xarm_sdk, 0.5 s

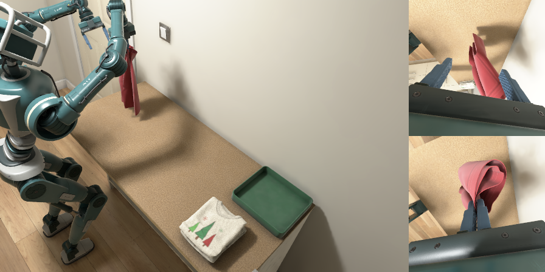R 512 -32 381, 13 0 -99, 98 -13 12, 4. L 488 173 339, 6 -55 -84, 94 -26 23, 90. Base. Camera -229 -1213 1097, 56 48 -67, 70 -71 9
right.set_servo_cartesian([512.4, -32.5, 380.9, 172.9, -1.1, 82.6])
right.set_gripper_position(32)
left.set_servo_cartesian([488.5, 172.7, 339.0, 164.4, 29.8, 66.4])
left.set_gripper_position(696)
base.move(0.0, 0.0, 0.0)

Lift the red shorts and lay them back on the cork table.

right.set_servo_cartesian([513.8, -29.4, 381.4, 172.4, -0.6, 88.6])
right.set_gripper_position(0)
left.set_servo_cartesian([510.3, 166.1, 356.6, 169.0, 33.9, 80.5])
